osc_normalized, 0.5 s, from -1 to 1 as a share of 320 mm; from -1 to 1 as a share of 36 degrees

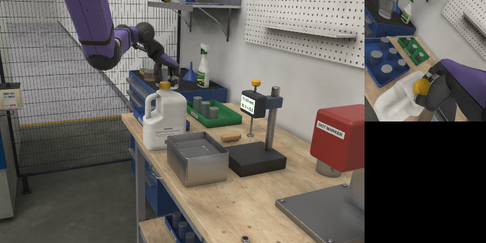R 574 -227 267, 1 1 -100, 59 -81 0, 39, tips 19 17 122, 20 71 123, 4 70 123, -12 65 120, -28 67 108. Base. Camera -729 -158 593, 93 -10 -35, -10 -99 3

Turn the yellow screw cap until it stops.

[-0.004, -0.007, -0.001, -0.001, -0.005, -0.442, 0.49, -0.004, -0.001, -0.003, 0.000, 0.000, 0.000, 0.000, 0.000, 0.000, 0.000, 0.000, 0.000, 0.000, 0.000, 0.000, 0.000, 0.000, 0.000]
